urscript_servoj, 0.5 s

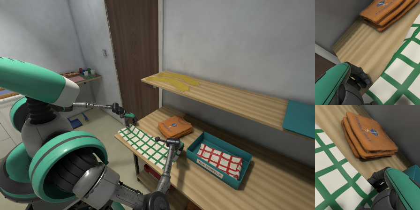R joints 33 39 -37 91 42 -56 9, 561 -205 24, 0 1 -100, 94 35 0, 37, tips 15 21 125, 21 73 125, 4 72 125, -12 72 121, -28 74 110. L joints 57 56 -73 90 57 -40 21, 558 244 23, -1 0 -100, -94 34 1, 36, tips 15 -21 124, 21 -72 125, 4 -72 125, -12 -73 121, -28 -75 109. Torso joints 279. Base. Camera 7 -577 786, 63 59 -51, 68 -74 -1
servoj([0.5783, 0.6846, -0.6372, 1.5825, 0.7285, -0.9825, 0.1552]) # right
rq_move(157) # right
set_thumb([0.015, 0.021, 0.125]) # right
set_index([0.021, 0.073, 0.125]) # right
set_middle([0.004, 0.072, 0.125]) # right
set_ring([-0.012, 0.072, 0.121]) # right
set_little([-0.028, 0.074, 0.110]) # right
servoj([1.0026, 0.9743, -1.2757, 1.5740, 0.9865, -0.7017, 0.3717]) # left
rq_move(158) # left
set_thumb([0.015, -0.021, 0.124]) # left
set_index([0.021, -0.072, 0.125]) # left
set_middle([0.004, -0.072, 0.125]) # left
set_ring([-0.012, -0.073, 0.121]) # left
set_little([-0.028, -0.075, 0.109]) # left
set_torso([0.279])
set_base([0.000, 0.000, 0.0000])

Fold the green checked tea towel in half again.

servoj([0.5940, 0.6997, -0.6247, 1.6117, 0.7460, -1.0195, 0.1599]) # right
rq_move(158) # right
set_index([0.021, 0.073, 0.126]) # right
set_middle([0.004, 0.073, 0.125]) # right
set_little([-0.027, 0.075, 0.109]) # right
servoj([1.0204, 0.9941, -1.2618, 1.6034, 1.0070, -0.7329, 0.3654]) # left
set_middle([0.004, -0.073, 0.125]) # left
set_ring([-0.013, -0.073, 0.122]) # left
set_base([0.000, 0.000, -0.0001])
